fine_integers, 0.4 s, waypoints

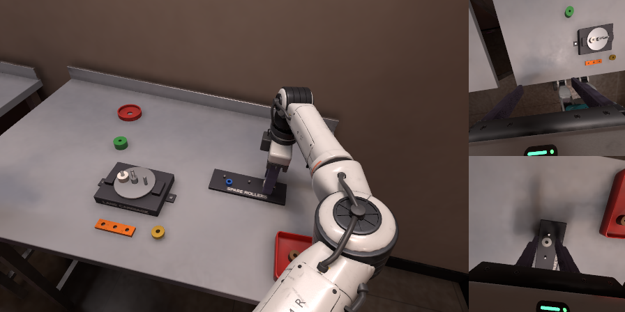R 601 -321 911, 0 1 -100, -100 -1 0, 44. L 381 269 1147, 0 0 -100, 0 -100 0, 128. Base. Camera 126 -269 1470, 69 7 -72, 21 -97 10
60129,-32090,91082,-22325,22075,80,4385,38120,26923,114654,31412,22,10,12800,0,0,0

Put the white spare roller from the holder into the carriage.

60138,-32109,90760,-22255,22101,10,4385,38119,26924,114656,31414,21,11,12800,-17,-2,-1
